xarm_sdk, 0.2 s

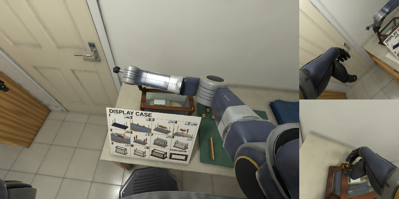R 579 -47 987, 0 -1 -100, 81 -59 0, 24, tips 15 27 124, 23 67 125, 6 66 125, -10 41 64, -21 38 58. L 377 411 1259, 18 -11 -98, -85 49 -21, 66, tips 15 -6 125, 21 -87 125, 4 -87 125, -12 -88 122, -27 -89 109. Base. Head -9 56. Camera 103 -9 1577, 54 -8 -83, -15 -99 0
right.set_servo_cartesian([578.9, -47.2, 986.9, 179.7, 0.2, 53.9])
right.set_gripper_position(216)
right.move_thumb(14.8, 27.1, 124.0)
right.move_index(23.4, 66.5, 125.0)
right.move_middle(5.8, 66.5, 125.2)
right.move_ring(-9.8, 41.0, 64.5)
right.move_little(-21.2, 38.4, 58.4)
left.set_servo_cartesian([376.8, 411.5, 1259.4, -167.9, -0.1, -120.0])
left.set_gripper_position(583)
left.move_thumb(15.2, -6.4, 124.8)
left.move_index(21.5, -87.2, 125.4)
left.move_middle(4.1, -87.4, 125.4)
left.move_ring(-12.4, -87.7, 121.6)
left.move_little(-27.1, -88.7, 109.3)
base.move(0.0, 0.0, 0.0)
head.move(-8.5, 56.5)

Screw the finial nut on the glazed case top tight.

right.set_servo_cartesian([577.5, -47.0, 987.3, 180.3, 0.4, 79.9])
right.set_gripper_position(218)
right.move_thumb(14.9, 26.9, 124.0)
right.move_index(23.4, 66.6, 125.0)
right.move_middle(5.8, 66.6, 125.2)
right.move_ring(-9.8, 40.0, 65.5)
right.move_little(-21.2, 39.4, 59.2)
left.set_servo_cartesian([377.1, 412.1, 1259.2, -168.0, -0.1, -120.0])
left.move_index(21.5, -87.0, 125.4)
left.move_middle(4.1, -87.7, 125.3)
left.move_ring(-12.1, -88.1, 121.6)
left.move_little(-27.5, -89.7, 109.0)
